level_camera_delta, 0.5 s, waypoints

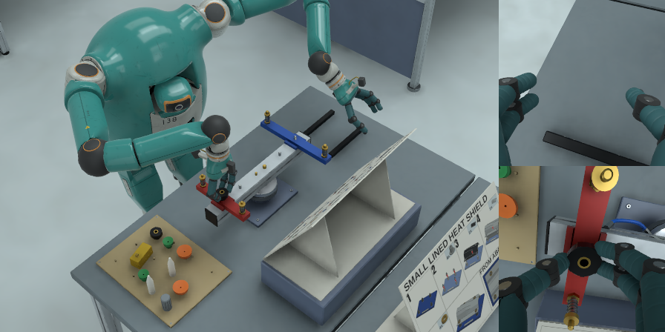R -113 1403 1231, 0 100 0, 48 0 88, 23, tips 0 -20 145, 12 20 146, -12 21 146. L 334 1459 1573, 67 67 -33, -46 1 -89, 90, tips 0 54 146, 12 -53 147, -12 -53 146. Base. Camera 1560, -2 73 69, 100 3 0

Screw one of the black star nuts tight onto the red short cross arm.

R500500502500553500485t500535478i500470486m500469486 L500500500500500500501t500500500i500500500m500500501 B500500500
